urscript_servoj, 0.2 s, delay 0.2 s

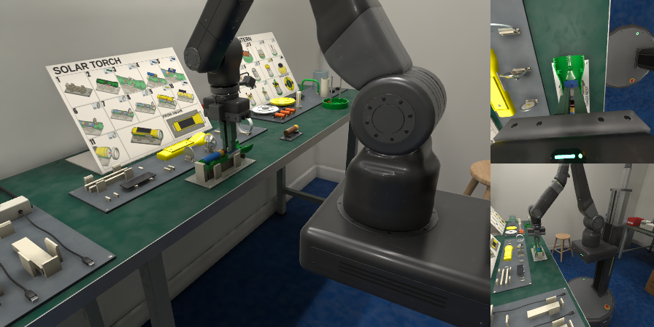R joints 2 36 105 0 39 -88, 458 -82 59, 0 0 -100, -100 7 0, 7. Torso joints 436. Base. Camera -31 561 370, 52 -75 -41, -83 -55 -5
servoj([0.0408, 0.6265, 1.8328, -0.0064, 0.6827, -1.5397])
rq_move(239)
set_torso([0.436])
set_base([0.000, 0.000, 0.0000])

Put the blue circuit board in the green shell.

servoj([0.0419, 0.6434, 1.8327, -0.0061, 0.6663, -1.5413])
rq_move(244)
